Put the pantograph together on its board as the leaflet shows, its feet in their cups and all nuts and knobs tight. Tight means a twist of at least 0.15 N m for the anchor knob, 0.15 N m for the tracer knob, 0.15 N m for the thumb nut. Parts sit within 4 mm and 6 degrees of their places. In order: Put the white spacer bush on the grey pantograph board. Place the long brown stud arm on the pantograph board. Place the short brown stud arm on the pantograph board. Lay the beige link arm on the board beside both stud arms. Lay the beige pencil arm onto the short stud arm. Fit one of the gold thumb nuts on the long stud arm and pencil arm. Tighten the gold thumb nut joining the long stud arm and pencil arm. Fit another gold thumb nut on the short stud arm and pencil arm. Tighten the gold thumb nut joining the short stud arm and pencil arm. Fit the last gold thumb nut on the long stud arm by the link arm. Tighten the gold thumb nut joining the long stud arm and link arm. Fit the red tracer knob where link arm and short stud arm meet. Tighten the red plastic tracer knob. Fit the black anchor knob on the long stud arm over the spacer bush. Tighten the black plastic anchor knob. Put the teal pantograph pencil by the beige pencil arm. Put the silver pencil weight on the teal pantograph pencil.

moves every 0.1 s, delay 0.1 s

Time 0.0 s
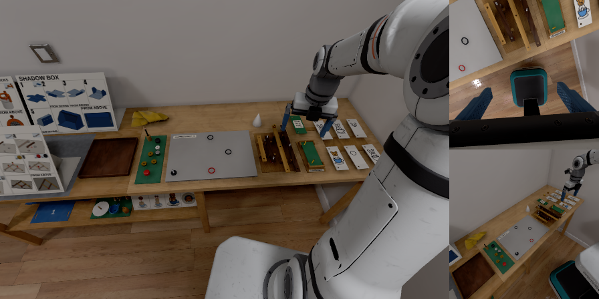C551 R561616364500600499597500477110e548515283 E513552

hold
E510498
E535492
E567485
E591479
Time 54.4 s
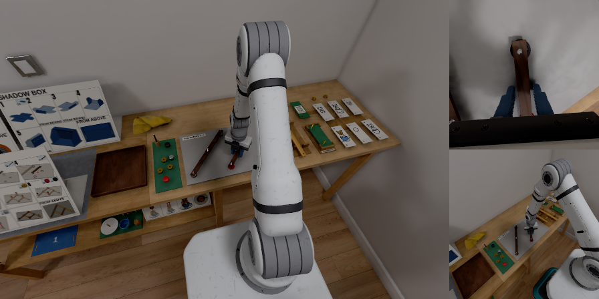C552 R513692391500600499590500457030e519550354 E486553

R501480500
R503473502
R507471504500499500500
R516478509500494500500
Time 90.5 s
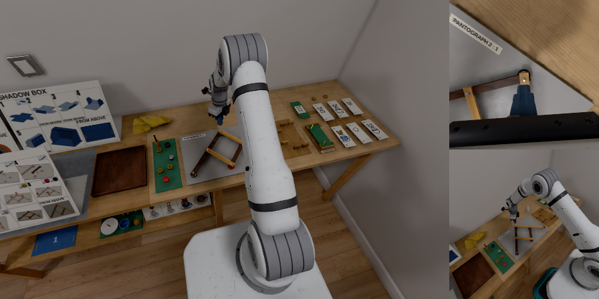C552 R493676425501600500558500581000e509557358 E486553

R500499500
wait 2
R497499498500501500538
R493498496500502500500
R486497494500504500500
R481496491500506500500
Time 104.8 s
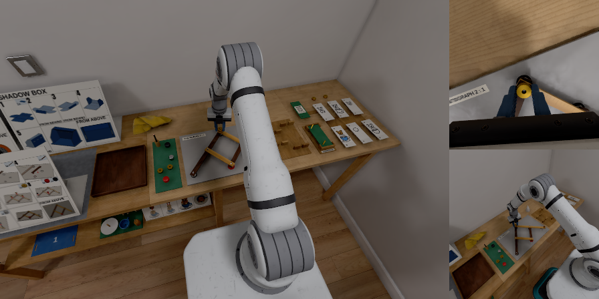C552 R492687425500600500600499494024e508564361 E486553

hold
hold
R500500500500506501500
R500500500500522501500
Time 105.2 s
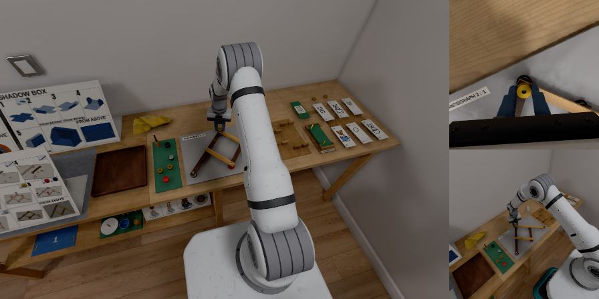C552 R492687425500600500599500490024e508564361 E486553

R500500500500535500500
R500500500500540500500
R499500500500541500500
R500500500500541500500
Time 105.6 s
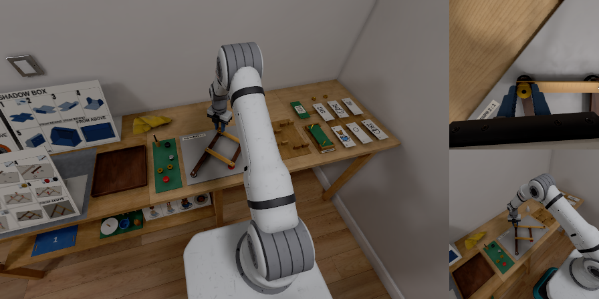C552 R492687426500600500582500443024e508564361 E486553

R500500500500541501500
R500500500500541501500
R500500500500541500500
R499500500500540500500
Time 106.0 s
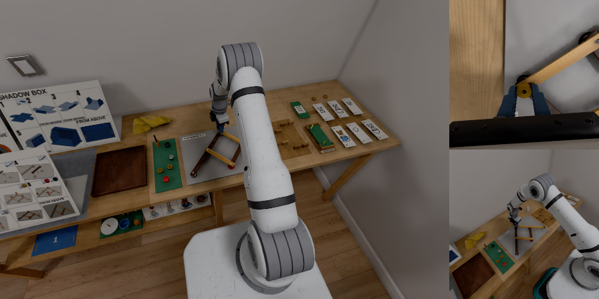C552 R492687426499600500535500406024e508564361 E486553

R499500500500540500500
R500500500500541500500
R500500500500541500500
R500500500500541501500
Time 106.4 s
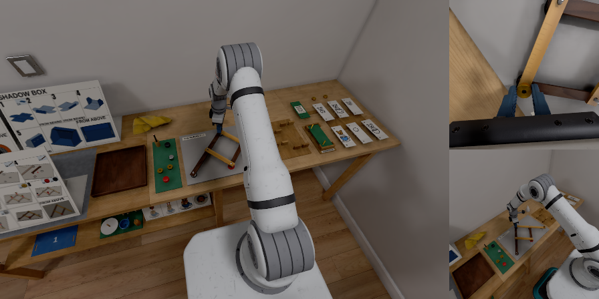C552 R493687427499600500476500403024e508564361 E486553

R500500500500541501500
R501500501500535500500
R500500500500519500500
R500500500
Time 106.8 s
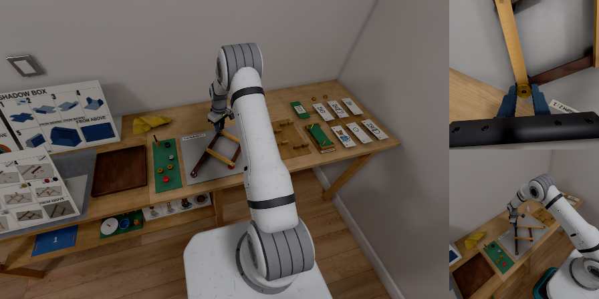C552 R494687427499600500430500429024e508564361 E486553

hold
hold
R500500500500500500514
hold
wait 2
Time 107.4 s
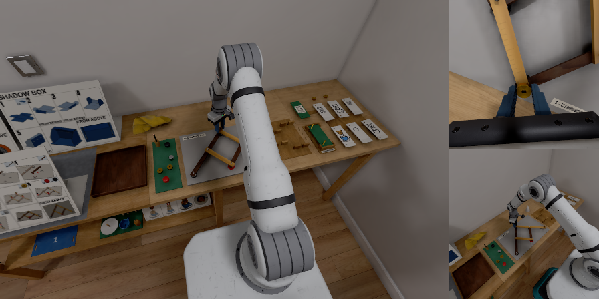C552 R494687427499600500429499430029e508564361 E486553

hold
hold
hold
R500499500500491500500
R500499499500468500500
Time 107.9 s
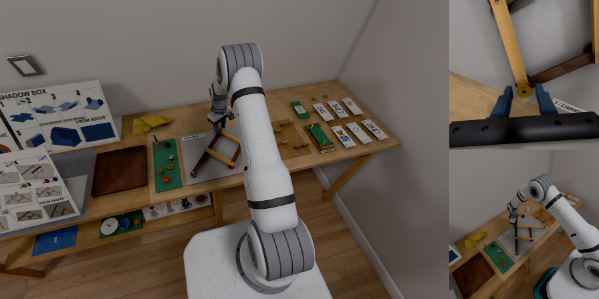C552 R494687427499600500430499429038e508564361 E486553

R501500499500448500500
R501500500500440500500
R501500500500439500500
R500500500500439500500
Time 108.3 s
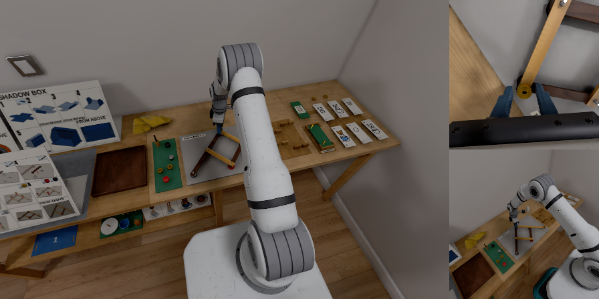C552 R493687427499600500496500400038e508564361 E486553

R500500500500440500500
R500499499500440500500
R500499499500439500500
R500500500500439500500
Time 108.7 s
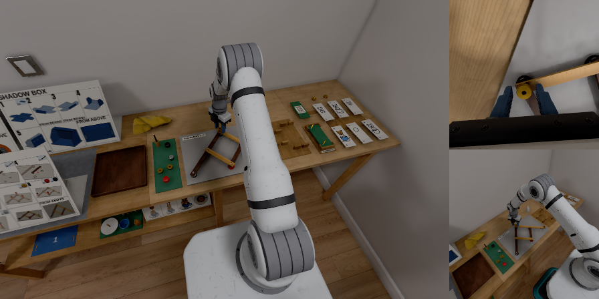C552 R492687426500600499576500435038e508564361 E486553

R500500500500439500500
R500500500500439500500
R500499500500439500500
R500500500500439500500
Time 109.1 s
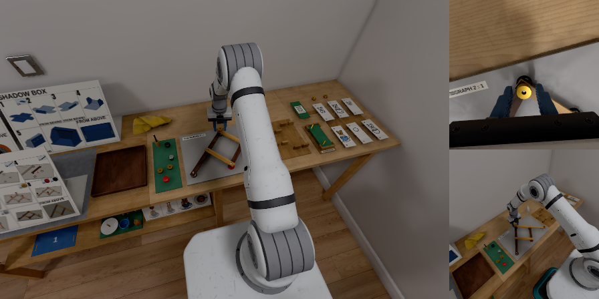C552 R492687425500600499598500519038e508564361 E486553

R500500499500449500500
R501500499500472500500
hold
R500499500
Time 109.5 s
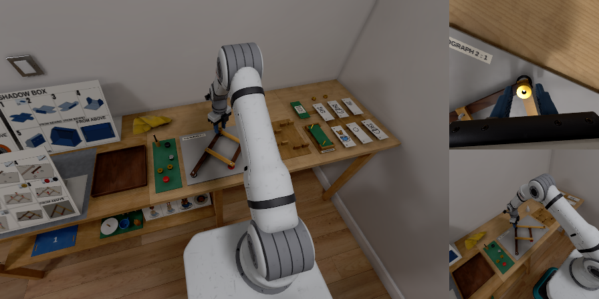C552 R493687425501600499571500570038e508564361 E486553

hold
hold
R500500500
hold
hold
R500500500501500500494
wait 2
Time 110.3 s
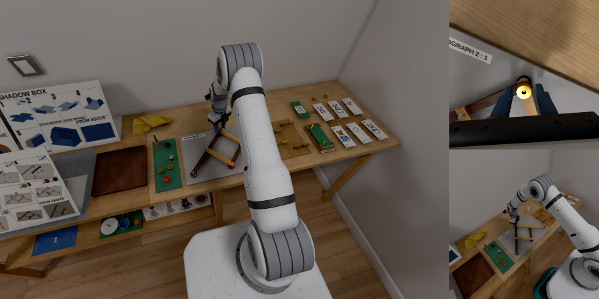C552 R493687425501600500572499570038e508564361 E486553

hold
R500499500500500500494
hold
R500500500500500500494
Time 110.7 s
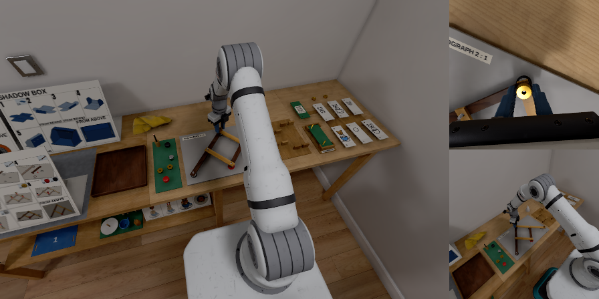C552 R493687425501600500572499570026e508564361 E486553

hold
hold
hold
R500500500500500500494
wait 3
R500500500500506500500
R500500500500521500500
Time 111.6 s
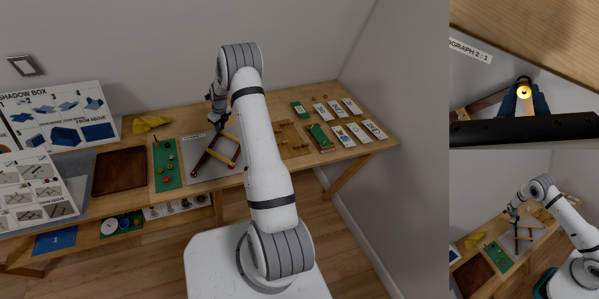C552 R493687425501600500572499570024e508564361 E486553

R500500500500534500500
R500500500500540500500
R500500500500540500500
R500500500500540501500
